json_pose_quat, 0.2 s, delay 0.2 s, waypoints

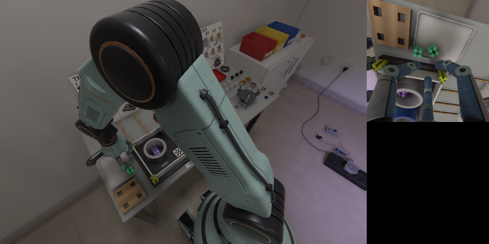R 398 194 104, 0 -1 -100, 95 -30 0, 36, tips 0 -26 147, 23 13 147, -23 13 147. Base. Camera 30 164 710, 46 -38 -80, -63 -78 0
{"arm": {"position": [0.398, 0.194, 0.104], "rotation": [0.002, 0.806, 0.591, -0.004], "gripper": 0.036, "thumb": [0.000, -0.026, 0.147], "index": [0.023, 0.013, 0.147], "middle": [-0.023, 0.013, 0.147]}, "base": [0.000, 0.000, 0.000]}

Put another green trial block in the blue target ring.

{"arm": {"position": [0.415, 0.217, 0.081], "rotation": [0.001, 0.817, 0.577, 0.000], "middle": [-0.023, 0.014, 0.147]}}
